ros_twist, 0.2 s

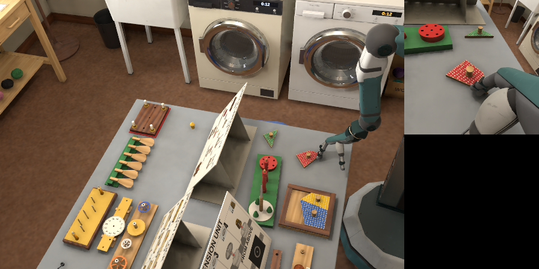R 225 -382 838, 52 4 -85, -43 -85 -31, 96, tips 15 -11 123, 24 104 125, 6 105 126. Base. Camera 1280 -290 2218, -55 -35 -76, -43 90 -10

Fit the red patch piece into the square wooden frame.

twist: {linear: {x: -0.055, y: -0.088, z: 0.007}, angular: {x: -0.01, y: 0.01, z: -0.18}}
gripper: {position: 0.096}
thumb: {thumb_x: 0.000, thumb_y: 0.000, thumb_z: 0.000}
index: {index_x: 0.000, index_y: -0.005, index_z: 0.000}
middle: {middle_x: 0.000, middle_y: 0.000, middle_z: 0.000}
cmd_vel: {linear: {x: 0.000, y: 0.000}, angular: {z: 0.00}}
